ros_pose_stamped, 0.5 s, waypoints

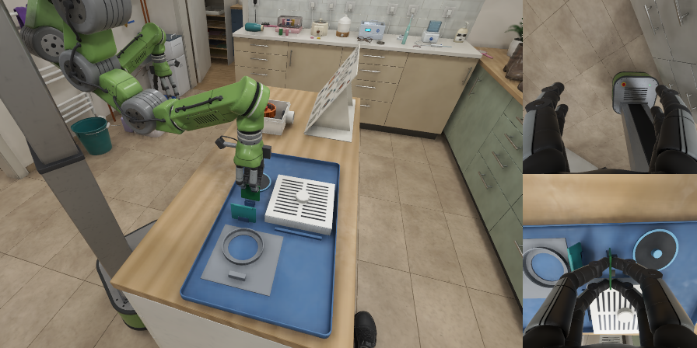R 252 -511 83, 0 0 -100, 82 57 0, 0, tips 19 -6 147, 18 8 147, -18 8 146, -18 -7 146. L 373 267 57, 0 0 -100, 0 -100 0, 126, tips 18 74 147, 18 -74 147, -18 -74 147, -18 74 147. Base. Camera -90 -942 581, 51 58 -64, 76 -65 1
right_pose: {position: {x: 0.2521, y: -0.5115, z: 0.0826}, orientation: {x: -0.465, y: -0.885, z: 0.001, w: 0.001}}
right_gripper: {position: 0.0000}
right_thumb: {thumb_x: 0.0186, thumb_y: -0.0059, thumb_z: 0.1469}
right_index: {index_x: 0.0184, index_y: 0.0084, index_z: 0.1465}
right_middle: {middle_x: -0.0184, middle_y: 0.0077, middle_z: 0.1462}
right_ring: {ring_x: -0.0184, ring_y: -0.0070, ring_z: 0.1461}
left_pose: {position: {x: 0.3728, y: 0.2670, z: 0.0565}, orientation: {x: -1.000, y: 0.000, z: 0.001, w: 0.001}}
left_gripper: {position: 0.1261}
left_thumb: {thumb_x: 0.0184, thumb_y: 0.0740, thumb_z: 0.1466}
left_index: {index_x: 0.0184, index_y: -0.0741, index_z: 0.1465}
left_middle: {middle_x: -0.0184, middle_y: -0.0741, middle_z: 0.1465}
left_ring: {ring_x: -0.0184, ring_y: 0.0741, ring_z: 0.1465}
base: {forward: 0.0000, left: 0.0000, turn_left: 0.000}

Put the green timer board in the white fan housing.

right_pose: {position: {x: 0.3371, y: -0.4676, z: 0.1151}, orientation: {x: -0.465, y: -0.885, z: 0.001, w: 0.002}}
right_thumb: {thumb_x: 0.0186, thumb_y: 0.0018, thumb_z: 0.1436}
right_index: {index_x: 0.0184, index_y: -0.0025, index_z: 0.1419}
right_middle: {middle_x: -0.0184, middle_y: -0.0019, middle_z: 0.1421}
right_ring: {ring_x: -0.0184, ring_y: 0.0012, ring_z: 0.1427}
left_pose: {position: {x: 0.3729, y: 0.2671, z: 0.0564}, orientation: {x: -1.000, y: 0.000, z: 0.000, w: 0.000}}
base: {forward: 0.0000, left: -0.0001, turn_left: 0.000}
